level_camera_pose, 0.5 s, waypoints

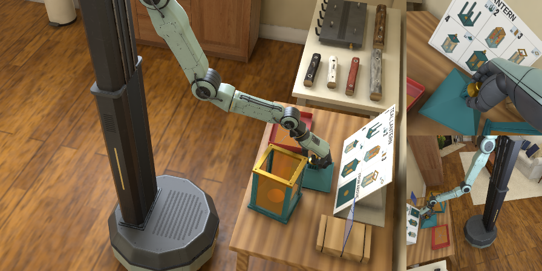R 437 1438 1273, 0 100 0, 96 0 -30, 34, tips 20 29 148, 31 82 150, 8 82 149, -13 48 76. Base. Camera 1517, -1 71 71, 100 1 0
R609859568500600500596500470034t500500500i500500500m500500500r500500500 B500500500

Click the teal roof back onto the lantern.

R609852568500600500596500470019t502525493i498487497m499485495r500501494
